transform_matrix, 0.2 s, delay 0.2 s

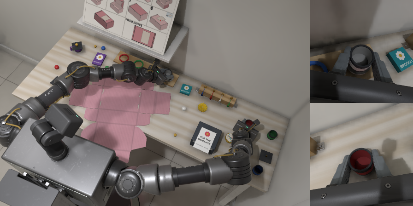R 635 -656 801, 80 -17 -58, -21 -98 0, 41. L 742 -168 836, 70 -46 -54, -55 -84 0, 41. Camera -146 -412 2138, 46 16 -87, 38 -93 3
right matrix: 0.564 -0.210 0.799 0.635 -0.122 -0.978 -0.171 -0.656 0.817 -0.001 -0.577 0.801; gripper: 0.041
left matrix: 0.455 -0.548 0.702 0.742 -0.298 -0.836 -0.461 -0.168 0.839 0.001 -0.544 0.836; gripper: 0.041

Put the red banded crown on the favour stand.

right matrix: 0.562 -0.210 0.800 0.635 -0.121 -0.978 -0.171 -0.656 0.818 -0.001 -0.575 0.801; gripper: 0.035
left matrix: 0.453 -0.548 0.703 0.748 -0.296 -0.837 -0.461 -0.172 0.841 0.000 -0.541 0.828; gripper: 0.035
